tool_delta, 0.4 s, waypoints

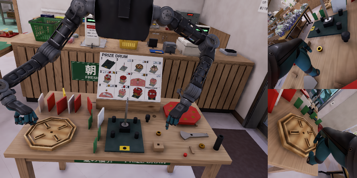R -474 649 719, 9 96 -25, 99 -12 -10, 21, tips 17 22 107, 17 72 107, 6 44 74, -10 40 66. L 289 651 828, 0 100 0, 73 0 69, 50, tips 15 -3 123, 15 -93 125, 6 -43 74, -10 -41 66. Base. Camera 1516, 5 47 88, 99 -10 0

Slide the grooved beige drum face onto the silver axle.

R500500500500500500501t499500500i500500500m500500500r500500500 L532415471503496511475t501482483i501520483m500500500r500500500 B500500500
